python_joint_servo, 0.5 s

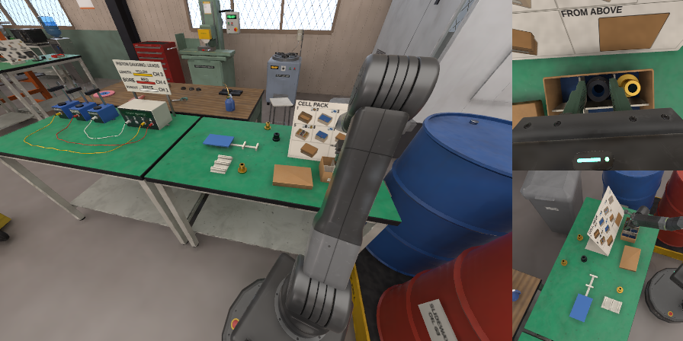R joints -15 39 78 6 42 -15, 659 106 80, 33 16 -93, 44 -90 0, 36. Torso joints 405. Base. Camera -101 51 602, 58 44 -68, 60 -80 0
arm.servo_j([-0.254, 0.672, 1.368, 0.112, 0.732, -0.270])
arm.gripper.move(0.036)
torso.move(0.405)
base.move(0.000, 0.000, 0.000)

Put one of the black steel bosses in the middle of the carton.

arm.servo_j([-0.253, 0.679, 1.374, 0.113, 0.721, -0.272])
arm.gripper.move(0.051)
